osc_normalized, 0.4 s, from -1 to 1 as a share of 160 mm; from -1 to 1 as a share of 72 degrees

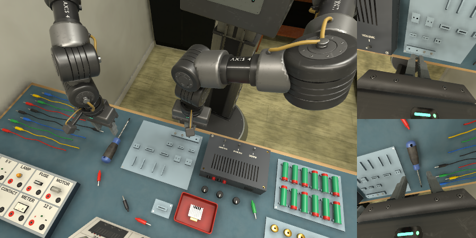R 614 -185 119, 0 0 -100, 20 -98 0, 51. L 464 54 98, 0 0 -100, 20 -98 0, 8. Base. Camera 777 200 719, -45 -28 -85, -50 86 -2

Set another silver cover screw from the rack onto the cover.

[0.000, 0.000, 0.000, 0.000, 0.000, 0.000, 0.08, 0.178, 0.197, 0.009, 0.000, 0.000, 0.000, 0.90, 0.000, 0.000, 0.000]
